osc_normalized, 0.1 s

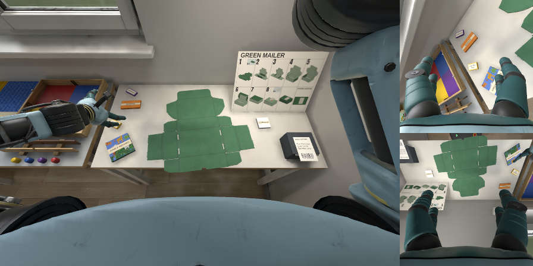R 509 7 1355, 0 0 -100, 0 100 0, 112, tips 19 -66 131, 19 66 131, -19 66 131, -19 -66 131. L 462 357 1020, 69 15 -71, -48 -64 -60, 112, tips 19 66 131, 19 -66 131, -19 -66 131, -19 66 131. Base. Head 0 62. Camera 118 2 1473, 47 0 -88, 0 -100 0

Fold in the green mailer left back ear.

[0.000, 0.000, 0.000, 0.000, 0.000, 0.000, -1.00, 0.000, 0.000, 0.000, 0.000, 0.000, 0.000, 0.000, 0.000, 0.000, 0.000, 0.000, 0.000, -0.044, -0.172, -0.017, -0.079, -0.057, -0.190, -1.00, 0.000, 0.000, 0.000, 0.000, 0.000, 0.000, 0.000, 0.000, 0.000, 0.000, 0.000, 0.000, 0.000, 0.000, 0.000, 0.000, 0.000]
